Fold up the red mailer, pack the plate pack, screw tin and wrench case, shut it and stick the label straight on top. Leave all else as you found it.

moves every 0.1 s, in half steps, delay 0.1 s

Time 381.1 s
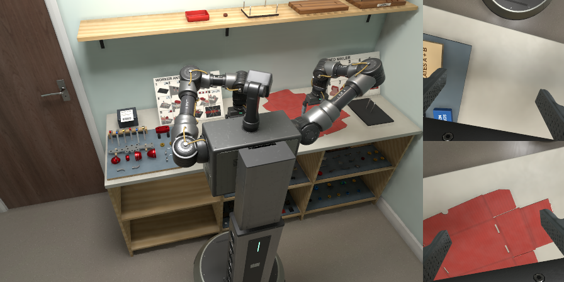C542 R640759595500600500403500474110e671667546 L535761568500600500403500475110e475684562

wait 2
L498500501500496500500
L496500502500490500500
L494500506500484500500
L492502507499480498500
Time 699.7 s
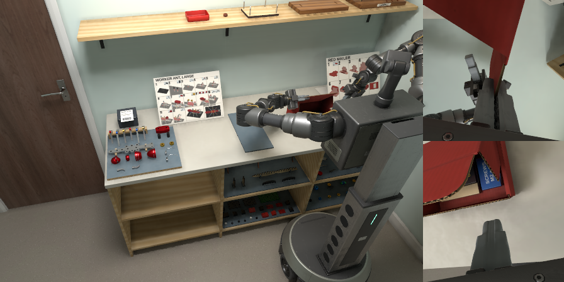C542 R691761628473593524595522523000e765668623 L643755634597500522484430570003e543735562

R449490482495500496500
R459494488496500497500e451484498
R472494490
hold
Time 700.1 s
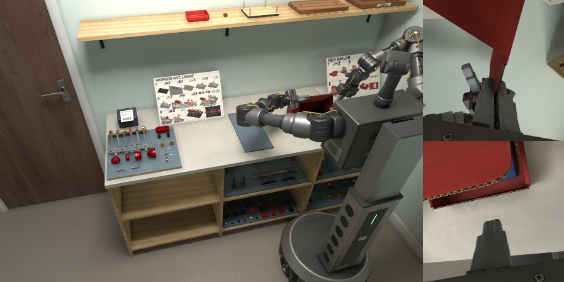C542 R681759624475595521595520522000e751663622 L643755634597500522484430570003e543736562

R496500497
hold
R500500500
R500500500499500498500 L500502500502500499500
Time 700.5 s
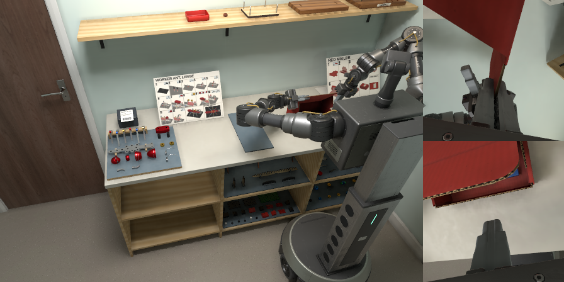C542 R681759624475594521595520523000e750663623 L643755634597500522484430570003e543736562

L501504497507502501500
L503506496515502503500
R501500502 L503508494521502505500
L505510493523502505500e501494502
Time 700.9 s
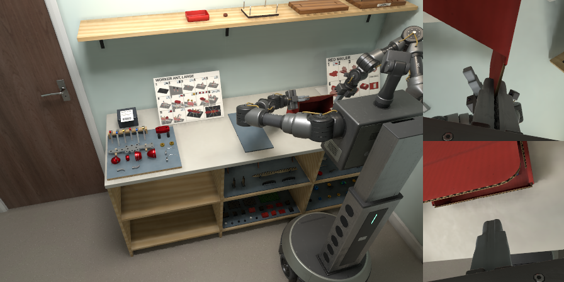C542 R681759624476595521595519523000e750663623 L643756633598500522486425564003e543736562

L504512491526502506500
R500500500 L504512491529502507500
L503514489532500508500
L503512489533500507500
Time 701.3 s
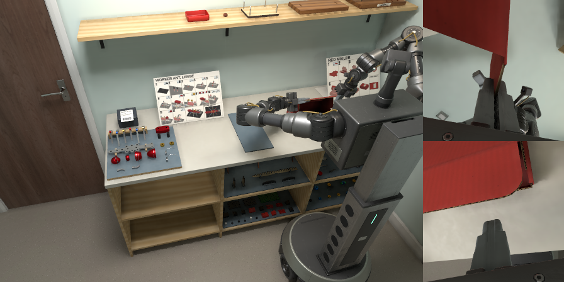C542 R681759624476595521595519523000e750662623 L644759631598500521490413549003e543735562

L502514492536500507500
L503516494539500508500
L503518494539500508500
L503518494539500508500
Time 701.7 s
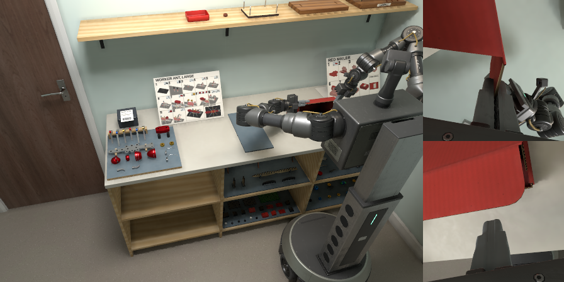C542 R681759624476595521595519522000e749662623 L644762629598500522495403522003e543736562

R498504501 L503520494540500510500
R496510502 L503518496542500509500e505496509
R493514504 L501520497542500509500
R489516506 L502518499540500510500
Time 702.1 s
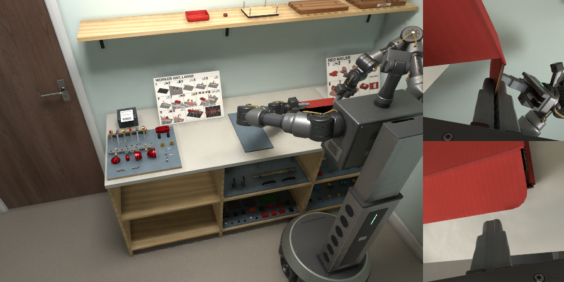C542 R680761625476595521595519522000e748664624 L644766628598500521501400493003e544736563

R488520507 L502518499540500510500
R486524508 L500520500540500510500
R489526509 L499518503539500508500
R489526509 L499518503537500509500
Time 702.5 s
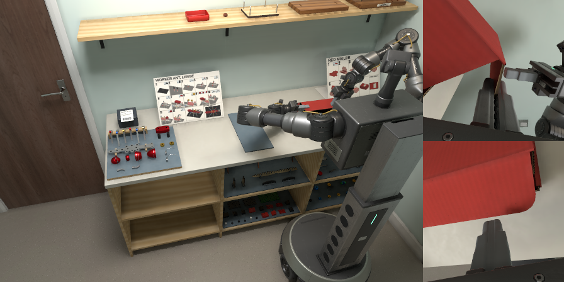C542 R677765626476595521595519523000e745668626 L645770628598500521507406466003e545737564

R490526510 L499516503536500507500
R488526511 L497516504534500508500
R487526509 L497514504532500508500
R488526507 L498510505530500509500
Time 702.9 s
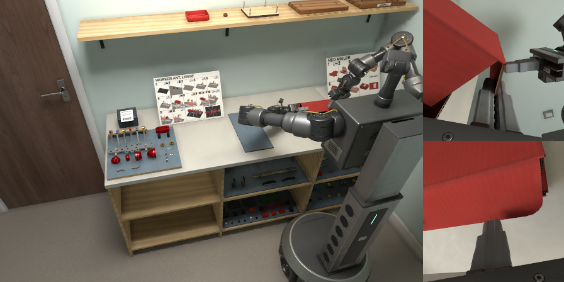C542 R675770628476595521595519523000e743671628 L644773628598499521511416446003e546738565

R488524507 L497510504529500507500
R488520507 L497508504526500506500
R491514505 L497508504523500505500
R495510503 L498506505519500505500
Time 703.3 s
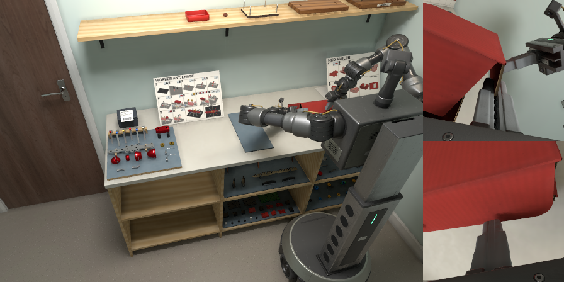C542 R673775630476595521595519523000e740676630 L644775629598499521514429432003e547739566

R498506501 L499504503514500504500
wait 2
R500500500
hold
R499502503
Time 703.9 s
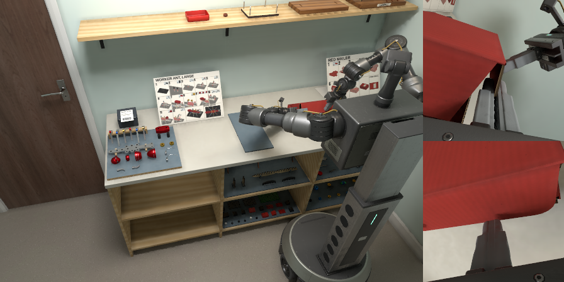C542 R672776630476595521595519523000e739677630 L644776630598499521515434426003e548739566

R500506504
R500508504e500502500
R500506504 L500500500500500500514
R498504505 L500500500500500500507
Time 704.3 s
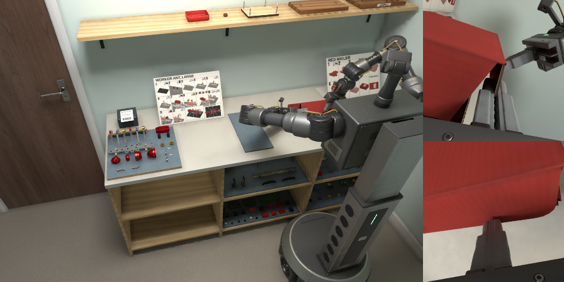C542 R672777631476595521595519522000e739678630 L644776630598499521515434426003e548739566

R497504506
L500500500
L500500500
L499500498
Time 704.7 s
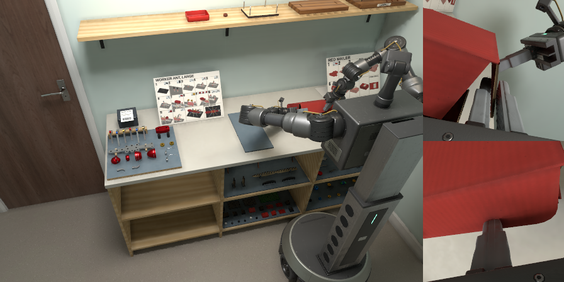C542 R672778632476595521595519523000e739678630 L644776630598499521515434426009e548739566

L496500497
L492500498e497490499
L489498497
L481500495
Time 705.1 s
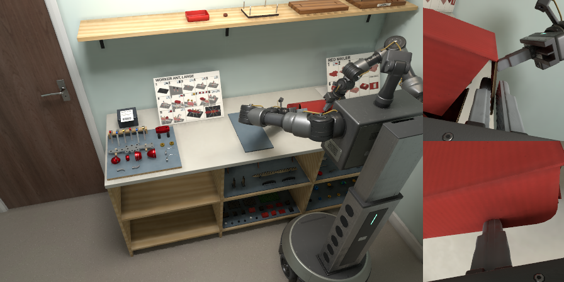C542 R672778632476595521595519523000e739678631 L642775629598500521516434426009e547737566

L474500494
L464498493
L460496494
L463496500501500502500
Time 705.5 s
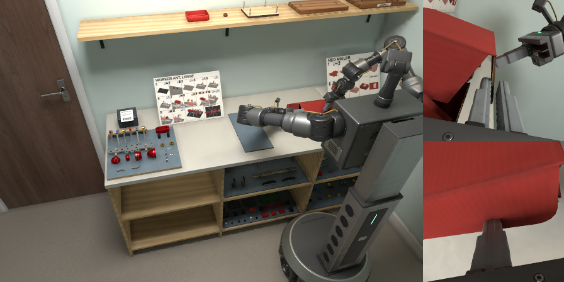C542 R672778632476595521595520523000e739678631 L636775628598500521515434426009e544737563

L469494506502502504500
L478494514
L483492523502502504500
L488490532503504505500
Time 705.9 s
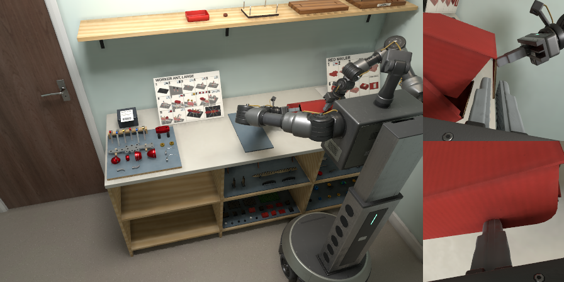C542 R672778632476595521595520523000e739678631 L631774630598501520516435426009e543735562

L493490536503504505503
L493490538503504505503
L493488538504504507503
L494488540504504507497
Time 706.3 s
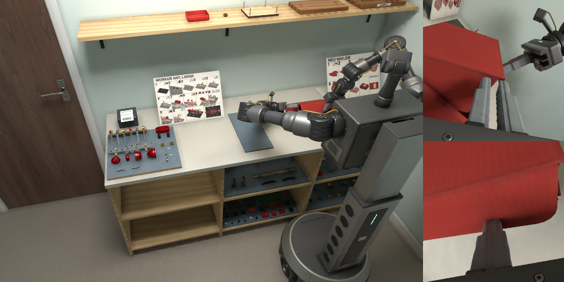C542 R672778632476595521595519523000e739678631 L628772638598505517516438423012e547733567

L494490540503502505500
L493490533503502505500
L491488530503502505500
L495492523502502504500
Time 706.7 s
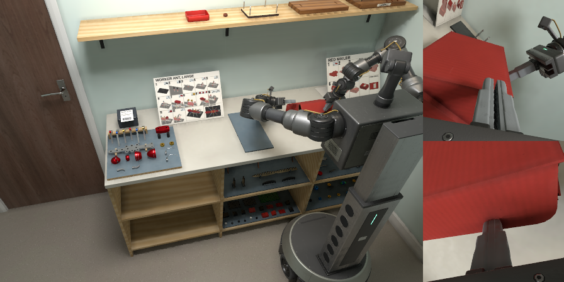C542 R672778632476595521595519522000e739678631 L627770645599508515517440422003e550732571

L498496517501502502500
hold
L500500504
hold
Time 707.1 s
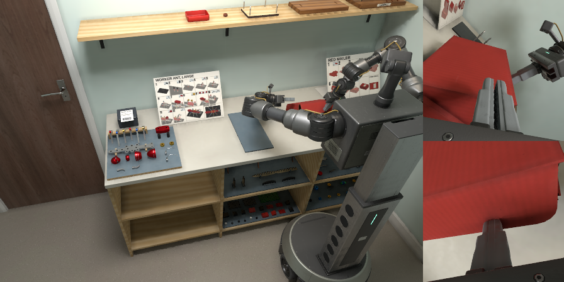C542 R672778632476595521595519522000e739678631 L627769648599509514517441421003e552731573

hold
L498502505498500501527
L494506510497500499540
L491512516495500498540
L488520520493500499540
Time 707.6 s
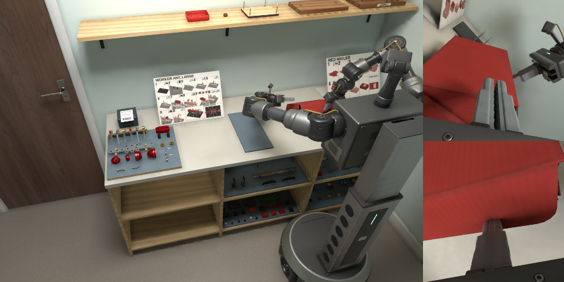C542 R672778632476595521595519522000e739678631 L626769649599509514517440422004e553732574

L486524524493498499540
L485528527492498498540
L484528529490498499533
L484528529490498499500
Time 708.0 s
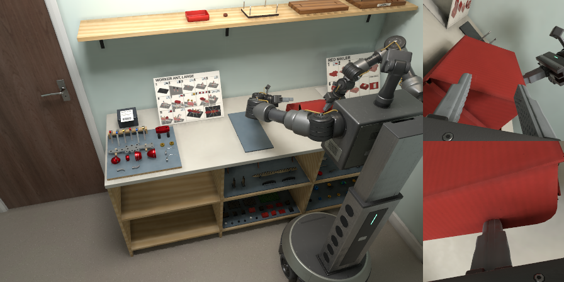C542 R672778632476595521596519522000e739678631 L623775654599509514516435426069e560739578

L485526531490498499500
L490526528492500498500
L497524527492500498500
L504520523492498498500
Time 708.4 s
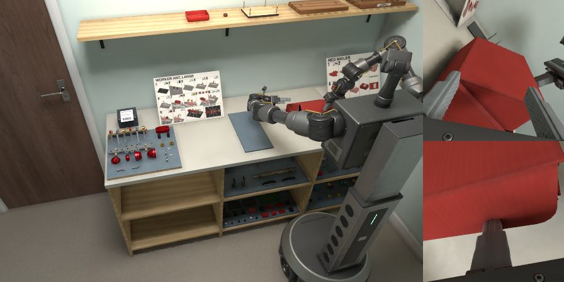C542 R672778632476595521596519522000e739678631 L620780660599509514516430430080e571746583

L513514520
L520510516497500499500
L530508513
L540508510
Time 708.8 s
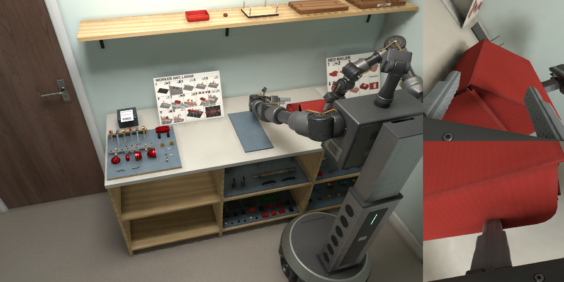C542 R672778632476595521596519522000e739678631 L622783664599508514515428433080e580748586

L542506509
L540506506
L541506505
L543506504
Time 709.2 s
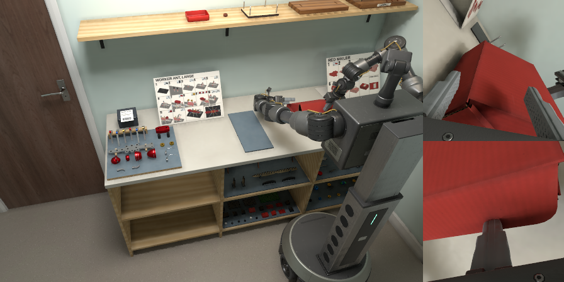C542 R672778632476595521595519522000e739678631 L632784665599508514515427433080e584749587

L539506504
L530508501
L522508499
L512508498
